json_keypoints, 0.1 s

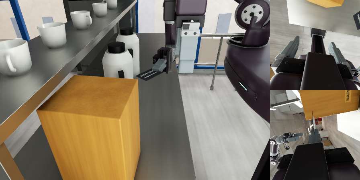R 383 -111 247, 32 95 -1, -1 -1 -100, 0. L 323 134 393, 0 0 -100, 0 -100 0, 94. Camera 376 530 546, 12 -85 -52, -99 -12 -4
{"right": {"points": [345.0, -224.5, 248.6, 383.2, -110.6, 257.0, 383.0, -110.8, 237.0]}, "left": {"points": [323.6, 134.0, 512.5, 323.4, 77.3, 392.4, 323.5, 191.3, 392.7]}}

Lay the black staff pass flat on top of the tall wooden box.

{"right": {"points": [388.5, -201.3, 287.6, 414.5, -84.1, 297.1, 414.4, -84.2, 276.8]}, "left": {"points": [323.4, 134.3, 512.6, 323.3, 77.3, 392.6, 323.4, 191.3, 392.6]}}
